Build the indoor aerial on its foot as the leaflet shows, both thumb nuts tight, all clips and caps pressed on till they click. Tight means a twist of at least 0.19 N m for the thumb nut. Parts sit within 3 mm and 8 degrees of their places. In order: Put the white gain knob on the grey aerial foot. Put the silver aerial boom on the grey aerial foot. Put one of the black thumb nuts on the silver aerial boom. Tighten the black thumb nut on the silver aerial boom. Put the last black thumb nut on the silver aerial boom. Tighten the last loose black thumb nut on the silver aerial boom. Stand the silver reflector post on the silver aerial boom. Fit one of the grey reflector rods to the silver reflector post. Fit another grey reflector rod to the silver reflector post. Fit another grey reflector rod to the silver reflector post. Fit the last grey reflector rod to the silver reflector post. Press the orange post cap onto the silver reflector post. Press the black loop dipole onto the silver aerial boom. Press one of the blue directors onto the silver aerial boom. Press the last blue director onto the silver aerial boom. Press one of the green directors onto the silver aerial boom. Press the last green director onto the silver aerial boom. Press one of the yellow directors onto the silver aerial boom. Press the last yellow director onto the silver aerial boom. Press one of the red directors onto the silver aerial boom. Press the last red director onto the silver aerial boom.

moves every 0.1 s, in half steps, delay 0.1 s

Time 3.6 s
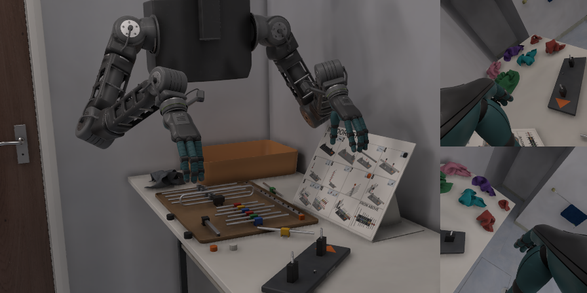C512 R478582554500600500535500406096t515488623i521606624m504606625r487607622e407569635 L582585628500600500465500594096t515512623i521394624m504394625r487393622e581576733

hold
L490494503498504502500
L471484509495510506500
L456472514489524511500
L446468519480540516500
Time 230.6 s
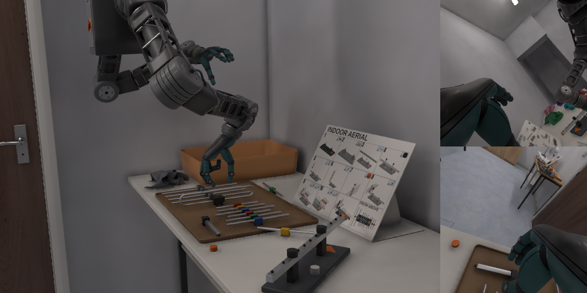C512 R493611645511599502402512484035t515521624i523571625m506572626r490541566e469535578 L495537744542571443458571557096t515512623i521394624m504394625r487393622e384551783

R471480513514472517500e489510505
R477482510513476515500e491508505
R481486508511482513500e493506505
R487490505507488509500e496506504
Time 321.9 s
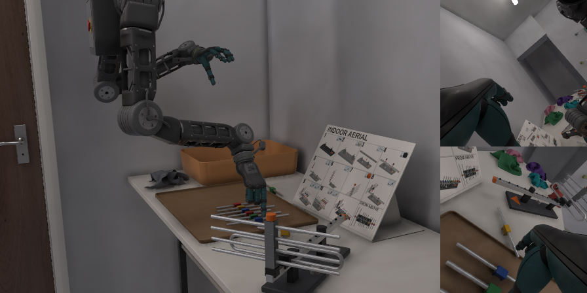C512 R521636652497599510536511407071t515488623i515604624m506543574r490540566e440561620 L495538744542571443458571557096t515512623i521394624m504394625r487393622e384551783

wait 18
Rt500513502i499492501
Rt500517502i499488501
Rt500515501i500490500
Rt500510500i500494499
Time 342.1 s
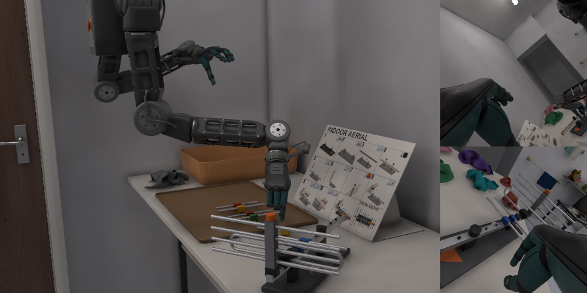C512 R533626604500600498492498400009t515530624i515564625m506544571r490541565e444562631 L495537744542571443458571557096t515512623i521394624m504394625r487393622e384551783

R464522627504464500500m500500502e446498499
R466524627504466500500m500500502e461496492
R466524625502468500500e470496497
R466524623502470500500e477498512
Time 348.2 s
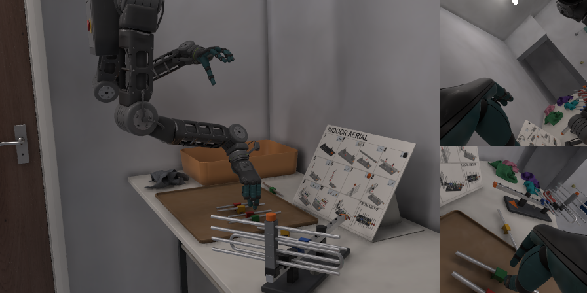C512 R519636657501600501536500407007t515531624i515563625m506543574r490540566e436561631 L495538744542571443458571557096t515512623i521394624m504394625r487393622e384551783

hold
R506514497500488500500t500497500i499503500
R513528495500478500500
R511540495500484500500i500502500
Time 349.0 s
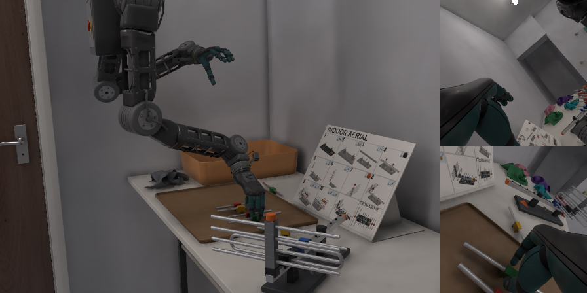C512 R521645657501600500546500411011t515528624i515565625m506543574r490540566e439561630 L495537744542571443458571557096t515512623i521394624m504394625r487393622e384551783

hold
Rt500504500i500495500
hold
Rt500504500i500495500
Rt500503500i500494500
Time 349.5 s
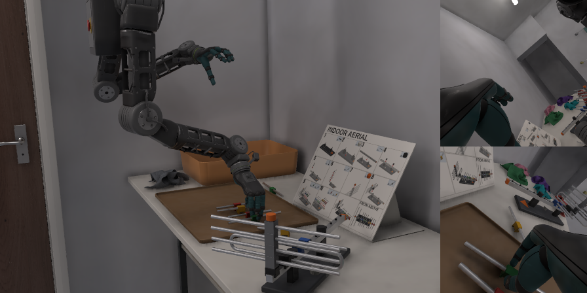C512 R521645657501600500545500411006t515531624i515561626m506543574r490540566e439561630 L495538744542571443458571557096t515512623i521394624m504394625r487393622e384551783

R500496500t500498500i500496500
R500480500t501506498i501493497
R500458498t502515495i503487494m500500497r500500497
R503428488500504500500t502521493i503483493
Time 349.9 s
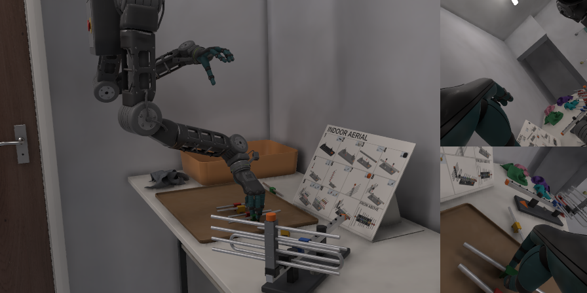C512 R521642657501600500546500411005t515531624i516558625m506543574r490540566e437561629 L495538744542571443458571557096t515512623i521394624m504394625r487393622e384551783

R509408473500510500500m500500497r500500497e484498478
R519400444500522500500m500500497r500500497e496498476
R530406414500532502500i503483493m500500497
R536422391498538502500t503518494m500500497r500500497
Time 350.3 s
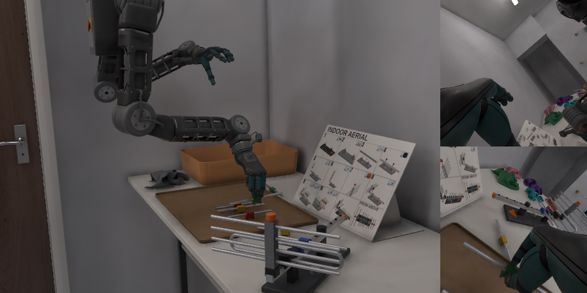C512 R524623648501600501535500406003t515533624i516558625m507544569r490540561e436561625 L495537744542571443458571557096t515512623i521394624m504394625r487393622e384551783

R539442379498540502500
R542460371498542500500m500500497r500501497
R545474366498544500500e548500478
R545486364498544502500m500500497r500501498e559498475
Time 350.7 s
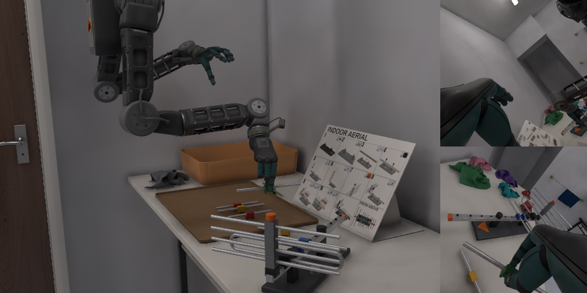C512 R533611619500600500502500400003t515533624i516558625m507544566r490541557e443561622 L495538744542571443458571557096t515512623i521394624m504394625r487393622e384551783

R545496364496542500500e566494478
R543506365496542500500e570490478
R543516363498544500500m500501499r500501499e581488492
R543526363498546500500e594484507
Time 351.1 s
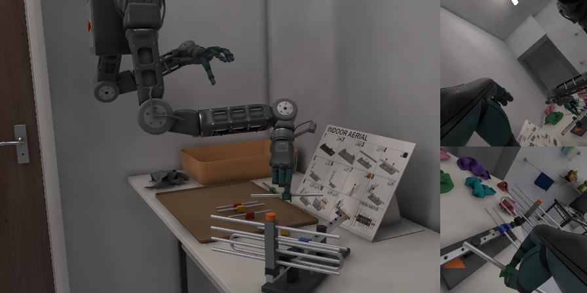C512 R541612594499600499475499403003t515533624i516558625m507544564r490542556e458559618 L495537744542571443458571557096t515512623i521394624m504394625r487393622e384551783

R540538375496544500500e603476512
R529548404496534500500e593472511
R520550436498522500500e575472509
R509536469498510500500e544482506
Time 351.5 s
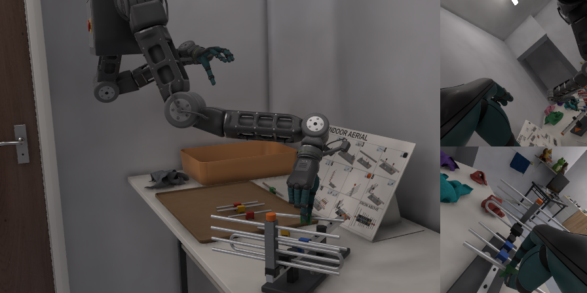C512 R549622569499600499447499415004t515533624i516558625m507545563r490543556e478554620 L495538744542571443458571557096t515512623i521394624m504394625r487393622e384551783

Re514492503
hold
hold
R500510500500502500500
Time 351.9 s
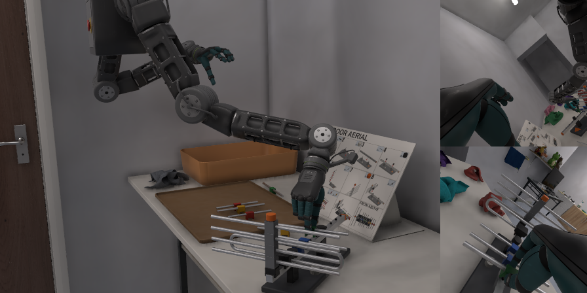C512 R549624568499600499446498416004t515533624i516558625m507545563r490543556e480552620 L495537744542571443458571557096t515512623i521394624m504394625r487393622e384551783

R500520500500504500500
R500520500e517494510
R498512500e513498513
R500510502502500500500
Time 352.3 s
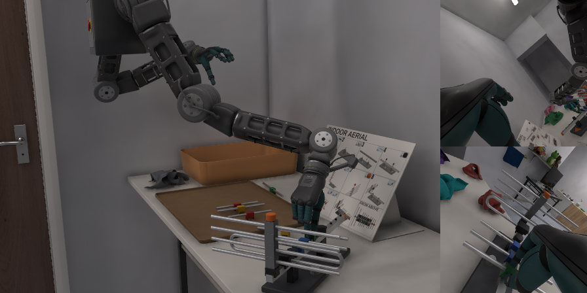C512 R549627568499600499445498417004t515533624i516558625m507545563r490543556e482551621 L495537744542571443458571557096t515512623i521394624m504394625r487393622e384551783

R498512502
R500512500
R500512500
hold
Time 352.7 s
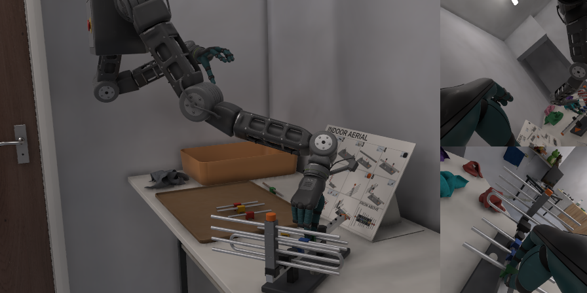C512 R549629568498600499445499417004t514533624i516558625m507545563r490543556e483551621 L495537744542571443458571557096t515512623i521394624m504394625r487393622e384551783

hold
R500504502t503514496i502488496
R501496506t501505499i501496499
R501478510t500499500i500501500
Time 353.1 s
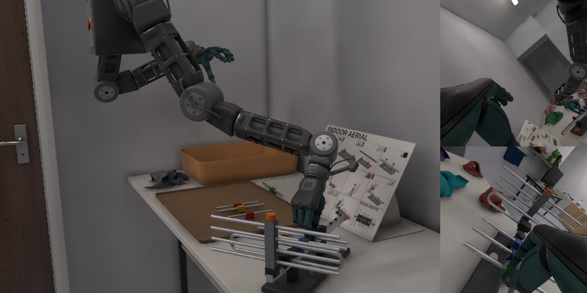C512 R549628568498600499445499417004t515533624i516559625m507545563r490543556e483551622 L495538744542571443458571557096t515512623i521394624m504394625r487393622e384551783

R500460522500496500500t500497500i500502500
R501452558500476500500i500500499
R497462598502454502500t500498500i500503500m500500502r500499503
R492476630502442502500i499503500m500497504r500499505e407536553
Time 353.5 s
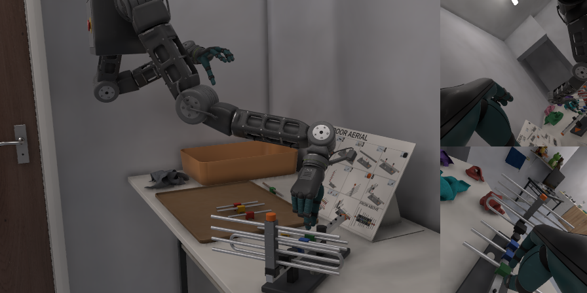C512 R549620579498600499459499409008t515530624i516561625m507545564r490542556e473556629 L495537744542571443458571557096t515512623i521394624m504394625r487393622e384551783

R491482640502438500500m500499507r500499505e405530545
R492488644502438500500m500500504r500499506e412520522
R492492646502440500500i500501500m500500503r500499505e425512509
R492496644502440500500t500499501m499500502e439508490
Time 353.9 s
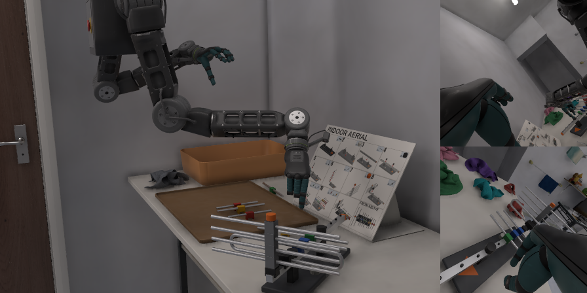C512 R548617605499600499497499400008t515530624i515564625m507543569r490541563e455561635 L495537744542571443458571557096t515512623i521394624m504394625r487393622e384551783

R492500646504442500500m499500502r500500502e453506490
R491504642502442500500m500500502e464504499
R492506644504442500500m500500502e471502511
R492506644504444500500m500500502e481500514
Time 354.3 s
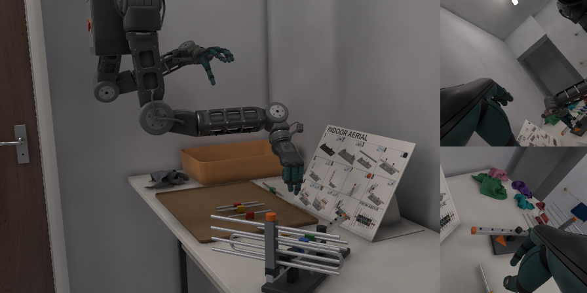C512 R546617639499600499543499410010t515529625i515564625m506543572r490540566e447562635 L495538744542571443458571557096t515512623i521394624m504394625r487393622e384551783

R493506642502444500500m500501502
R493508642502444500500
R493512642502444500500e516500496
R493514642502444500500e529500493
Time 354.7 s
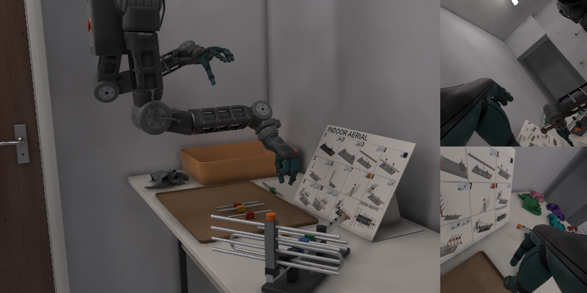C512 R545618665499600499572500430010t515529625i515564625m506543574r490540566e447562637 L495538744542571443458571557096t515512623i521394624m504394625r487393622e384551783

R493516636502444500500e529498509
R493518640504444500500e526496527
R493520642504442500500e535494529
R493524640502442498500e554490523
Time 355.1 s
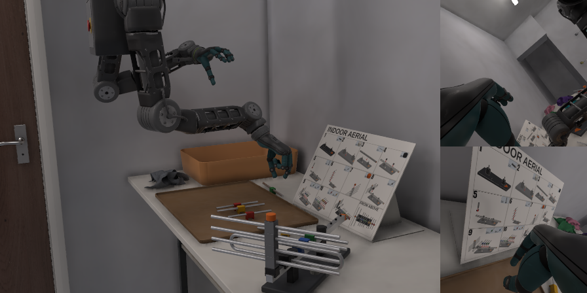C512 R543622699500600500596500470010t515529625i515564625m506544574r490540566e454561641 L495538744542571443458571557096t515512623i521394624m504394625r487393622e384551783

R493530638502442498500e564486526
R495538634502440500500e573478533
R494544628502440500500e585470540
R497550598502454500500e581466540
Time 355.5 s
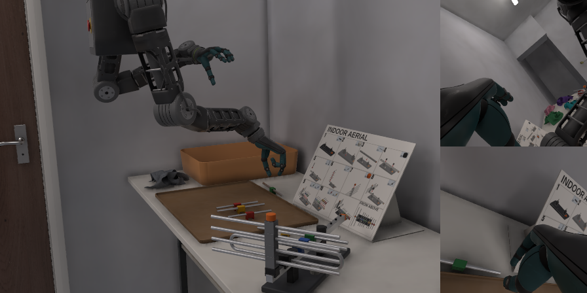C512 R541629728501600500599499513010t515529625i515564625m506544574r490540566e469556649 L495537744542571443458571557096t515512623i521394624m504394625r487393622e384551783

R500552564502470500500e561468540
R501534530502486502500e532480527
Re511492509
R500500500502500500500
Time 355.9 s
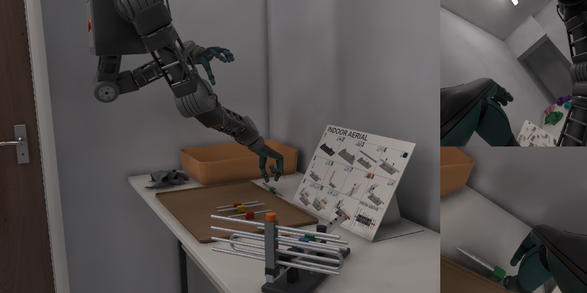C512 R541636736501600500596499527010t515529625i515564625m506544574r490540566e477552655 L495537744542571443458571557096t515512623i521394624m504394625r487393622e384551783

R502500498
hold
R502502500t500499500i499501500
R503514508500498500500
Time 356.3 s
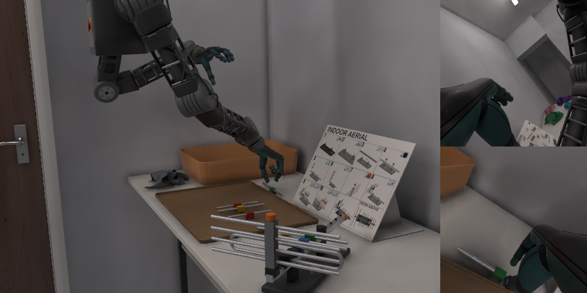C512 R541637736501600501596499527010t515529625i515565625m506544574r490540566e477552654 L495537744542571443458571557096t515512623i521394624m504394625r487393622e384551783

R507528515500496502500i500501500
R507540513e518474548
R504544504e515470550
R502530498e509480533
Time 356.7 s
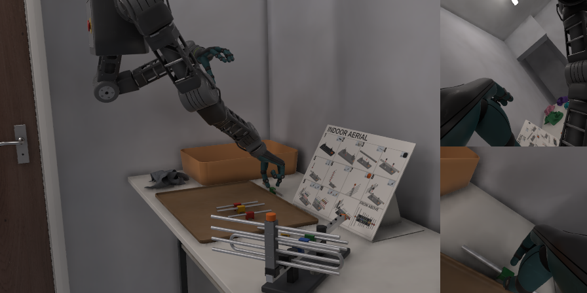C512 R542645738500600500596500529012t514528625i515565625m506544574r490540566e480547664 L495537744542571443458571557096t515512623i521394624m504394625r487393622e384551783

hold
Rt501500500
hold
R498506496500500498500t501506500i500496500
hold
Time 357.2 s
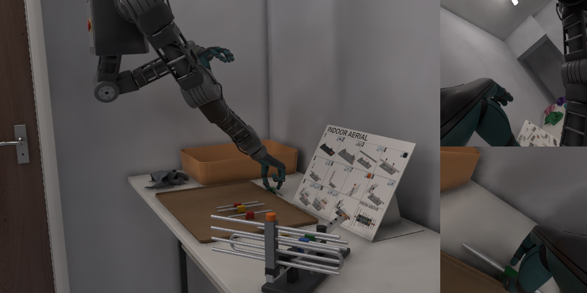C512 R542645739500600501596500529012t514528625i515565625m506544574r490540566e480546665 L495538744542571443458571557096t515512623i521394624m504394625r487393622e384551783

Ri500496500
R498506496t501508499i500496500
Rt501509499i500496500
Ri500495500
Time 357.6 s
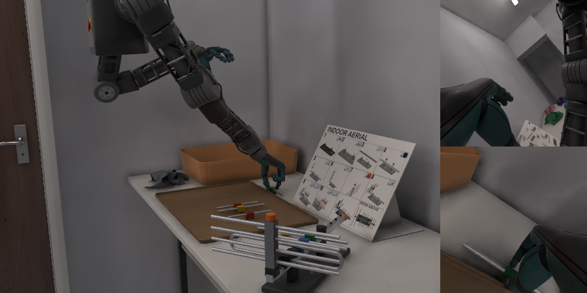C512 R542645739500600501596500529007t514530625i516560625m506544574r490540566e480546665 L495538744542571443458571557096t515512623i521394624m504394625r487393622e384551783

Rt501504499i500499500
Rt502512496i501493497m500500499r500500499
Rt503520493i502486494m500500497r500500497
Rt504525492i503482493
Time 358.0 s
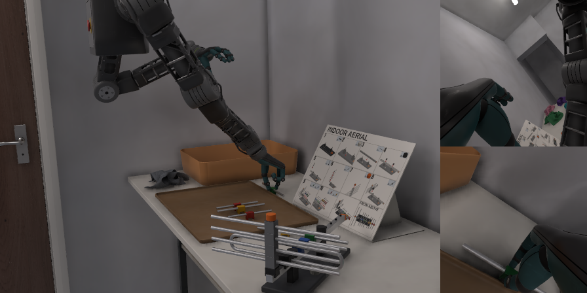C512 R542645739500600501596500529005t513530625i516557625m506544574r490540565e480546665 L495538744542571443458571557096t515512623i521394624m504394625r487393622e384551783

Rt504524492i503484493m500500497r500500497
R500504496m500500497r500500497
R500488496m500500497
R499468494m500500497r500500497
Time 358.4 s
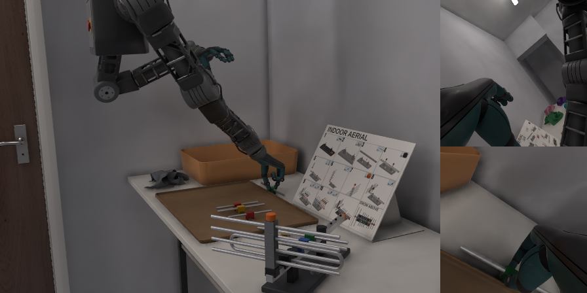C512 R542645739500600501596500529004t514532625i516557625m507544570r490541561e480547663 L495538744542571443458571557096t515512623i521394624m504394625r487393622e384551783

R483446486500504500500e480534434
R464438473500510500500i503482493m500500497r500501497
R455432446500522500500
R458428418498538500500t504521493m500500497r500501498
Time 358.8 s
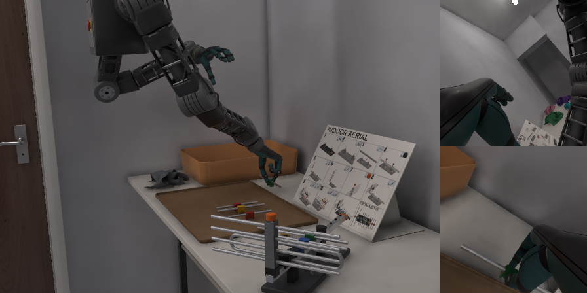C512 R537633735501600501597499524003t514533624i516558625m507544566r490541558e475555647 L495537744542571443458571557096t515512623i521394624m504394625r487393622e384551783

R466430394498548500500
R471436385500552500500
R479444378500554500500m500501498r500501499
R486452374498554500500
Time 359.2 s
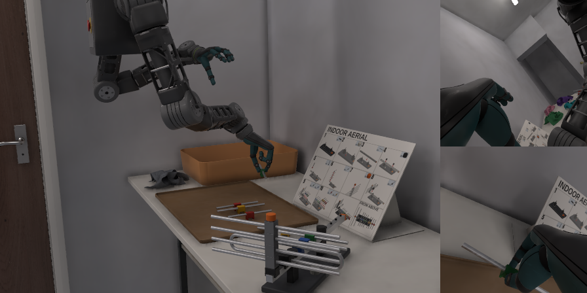C512 R530618709501600501599499485003t514533624i516558625m507544564r490542556e464559630 L495537744542571443458571557096t515512623i521394624m504394625r487393622e384551783

R490458371498556500500e440508450
R494462369498556502500e423508469
R496466367498554502500e426504477
R501470365496554500500
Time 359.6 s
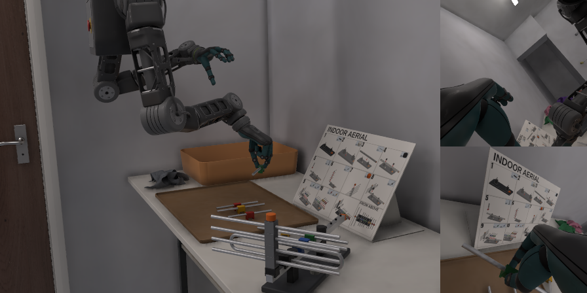C512 R528610682500600501586501449004t514533624i516558625m507545562r490543556e450561621 L495537744542571443458571557096t515512623i521394624m504394625r487393622e384551783

R505474364496556500500e456498476
R507478364498556500500e453500492
R507482366498556500500e460500496
R509486364498556500500e479498492
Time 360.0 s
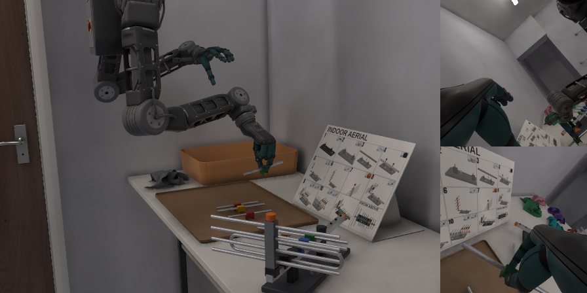C512 R529606658501600501563500423004t514533624i516558625m507545562r490543556e441560618 L495538744542571443458571557096t515512623i521394624m504394625r487393622e384551783

R515488363498556500500e495496487
R517490363498556500500
R519496365498556500500
R523500366496554500500
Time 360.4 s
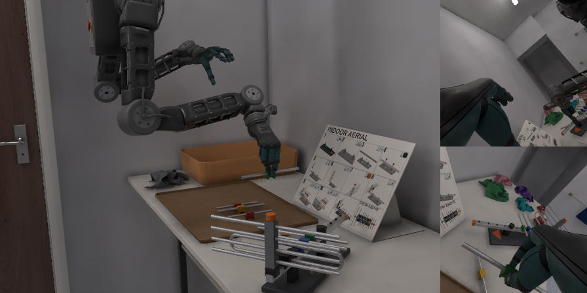C512 R532604629501600501528500404004t514533624i516558625m507545562r490543556e441560616 L495537744542571443458571557096t515512623i521394624m504394625r487393622e384551783

R526506368496554500500
R530510368498556500500e553498495
R536518371498558500500e568498506
R542526373498556500500e583496518
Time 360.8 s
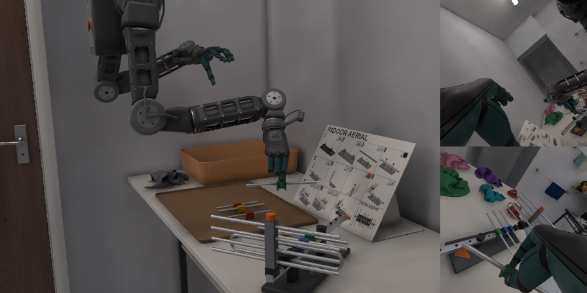C512 R539606597500600500482500402004t514533624i516558625m507545562r490543556e452560616 L495538744542571443458571557096t515512623i521394624m504394625r487393622e384551783

R546542392498552500500
R551554406498548498500e607478518
R551558426496538498500e607470520
R546560458498520500500e592468521
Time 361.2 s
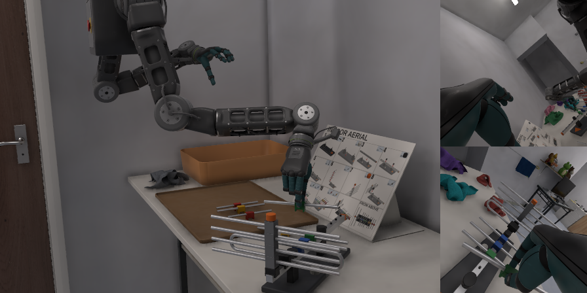C512 R548615579500600500452500412004t514533624i516558625m507545562r490543556e473555620 L495537744542571443458571557096t515512623i521394624m504394625r487393622e384551783

R536548481498506500500e563474510
R519526494
hold
hold
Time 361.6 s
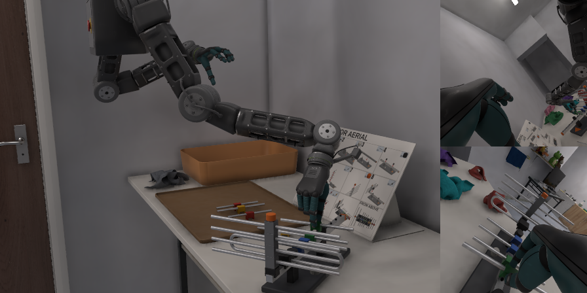C512 R554623575500600499447499415004t514533624i516558625m507545562r490543556e482552621 L495537744542571443458571557096t515512623i521394624m504394625r487393622e384551783

hold
hold
R502502504500504500500
R501504506500508502500
